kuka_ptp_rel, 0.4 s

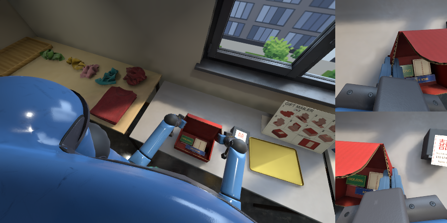R joints -4 -6 105 10 -66 -14, 515 -152 960, 52 19 -83, 30 -95 -3, 7. L joints -12 -6 105 3 -65 -3, 507 113 961, 53 -17 -83, -25 -97 3, 7. Torso joints 834. Base. Camera 92 30 1746, 48 23 -85, 43 -90 0

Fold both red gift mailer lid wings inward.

R: PTP_REL {A1 -6.80, A2 -2.63, A3 1.39, A4 -11.90, A5 4.81, A6 18.86}
R: GRIP(6.6)
L: PTP_REL {A1 -6.86, A2 -1.48, A3 0.24, A4 -12.30, A5 2.40, A6 18.68}
L: GRIP(4.2)
